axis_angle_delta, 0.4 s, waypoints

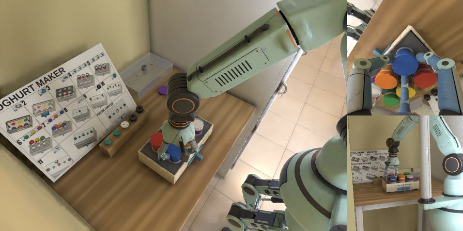R 395 254 938, 1 1 -100, 97 26 1, 52, tips 0 -34 146, 30 17 146, -31 16 146. Base. Camera 221 545 1527, 34 -53 -78, -81 -59 4

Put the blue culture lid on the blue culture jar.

position: 0.5 -0.7 2.8; rotation: -0.12 0.12 -0.99 0.5; gripper: 6.1; thumb: 0.0 -0.5 0.0; index: 0.4 0.2 0.0; middle: -0.4 0.2 0.0
base: 0.0 0.0 0.0
